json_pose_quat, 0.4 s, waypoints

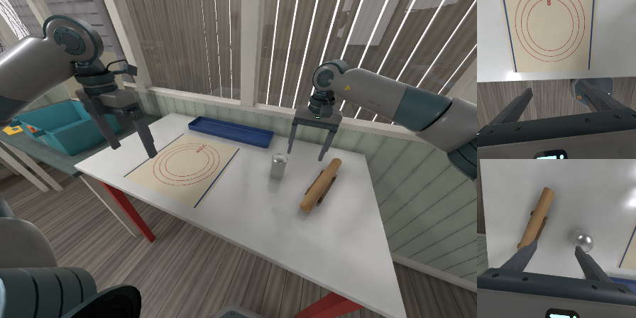R 654 -61 981, 0 0 -100, 11 99 0, 99. L 406 446 1061, 0 0 -100, 0 -100 0, 128. Base. Head 18 39. Camera 136 29 1340, 73 24 -64, 31 -95 0
{"right": {"position": [0.654, -0.061, 0.981], "rotation": [0.000, 0.053, 0.999, -0.002], "gripper": 0.099}, "left": {"position": [0.406, 0.446, 1.061], "rotation": [0.001, 1.000, 0.000, -0.001], "gripper": 0.128}, "base": [0.000, 0.000, 0.000], "head": [0.313, 0.689]}

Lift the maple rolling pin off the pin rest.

{"right": {"position": [0.644, -0.125, 0.948], "rotation": [-0.001, 0.164, 0.987, 0.000], "gripper": 0.083}, "left": {"rotation": [0.000, 1.000, 0.000, 0.000]}}
